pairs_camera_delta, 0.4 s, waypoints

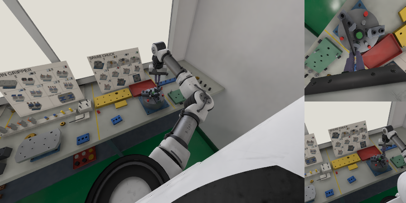R 36 -139 723, 0 66 75, -100 -5 4, 7. Base. Head -26 49. Camera 1474, 0 -66 -75

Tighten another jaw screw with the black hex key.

position x=+0 y=+4 z=+4 rotation rx=+0.0 ry=-5.3 rz=-6.0 grip=-7 | base forward=+0 left=+0 turn_left=+0.0
